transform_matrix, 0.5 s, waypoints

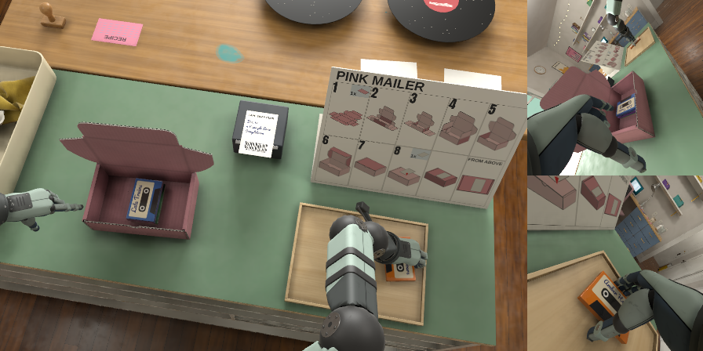R 484 -564 19, 0 0 -100, 1 -100 0, 76, tips 12 -5 105, 18 84 105, 3 84 105, -11 83 102. L 527 157 139, 8 -16 -98, -40 90 -18, 61, tips 13 11 103, 13 -89 104, 5 -37 62, -8 -33 56. Base. Camera 224 -263 1100, 38 0 -92, 1 -100 1
right matrix: 1.000 0.009 -0.002 0.484 0.009 -1.000 0.000 -0.564 -0.002 0.000 -1.000 0.019; gripper: 0.076; thumb: 0.012 -0.005 0.105; index: 0.018 0.084 0.105; middle: 0.003 0.084 0.105; ring: -0.011 0.083 0.102
left matrix: -0.911 -0.405 0.076 0.527 -0.412 0.897 -0.162 0.157 -0.002 -0.179 -0.984 0.139; gripper: 0.061; thumb: 0.013 0.011 0.103; index: 0.013 -0.089 0.104; middle: 0.005 -0.037 0.062; ring: -0.008 -0.033 0.056
base: 0.000 0.000 0.000

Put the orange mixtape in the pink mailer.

right gripper: 0.060; thumb: 0.013 0.003 0.105; index: 0.018 0.074 0.105; middle: 0.003 0.075 0.105; ring: -0.010 0.076 0.102
left matrix: -0.917 -0.391 0.073 0.527 -0.398 0.902 -0.164 0.157 -0.002 -0.180 -0.984 0.139; thumb: 0.013 0.010 0.104; middle: 0.005 -0.037 0.063
